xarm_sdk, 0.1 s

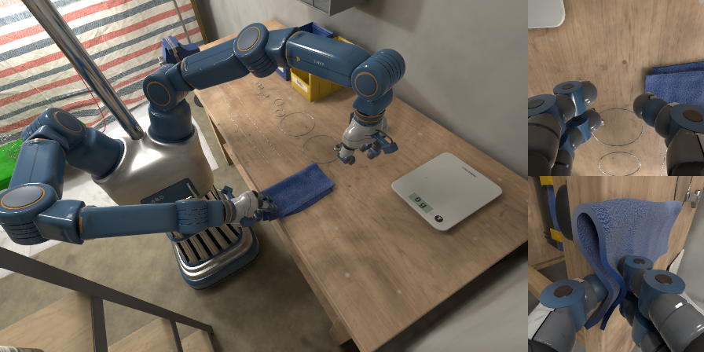R 479 261 28, 0 80 -60, 0 60 80, 0, tips 0 -12 117, 15 10 120, -15 10 120. L 530 520 134, 0 1 -100, 0 -100 -1, 29, tips 0 27 116, 15 -25 117, -15 -25 117. Camera 825 170 642, -58 18 -80, 47 87 -14
right.set_servo_cartesian([478.9, 261.3, 27.7, 127.1, 0.1, 180.0])
right.set_gripper_position(0)
right.move_thumb(0.0, -12.1, 116.7)
right.move_index(15.4, 10.3, 120.4)
right.move_middle(-15.2, 9.7, 120.3)
left.set_servo_cartesian([529.8, 520.2, 133.8, -179.6, -0.1, 0.1])
left.set_gripper_position(217)
left.move_thumb(0.0, 26.7, 115.6)
left.move_index(15.4, -25.2, 117.4)
left.move_middle(-15.3, -25.3, 117.3)

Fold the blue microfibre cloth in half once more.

right.set_servo_cartesian([479.3, 261.3, 26.9, 127.1, 0.1, 180.0])
right.move_thumb(0.0, -11.5, 115.6)
right.move_index(15.4, 5.4, 118.4)
right.move_middle(-15.3, 6.3, 118.8)
left.set_servo_cartesian([529.8, 520.2, 133.7, -179.6, -0.1, 0.1])
left.set_gripper_position(220)
left.move_thumb(0.0, 27.2, 115.3)
left.move_index(15.4, -25.3, 117.9)
left.move_middle(-15.3, -25.7, 117.1)
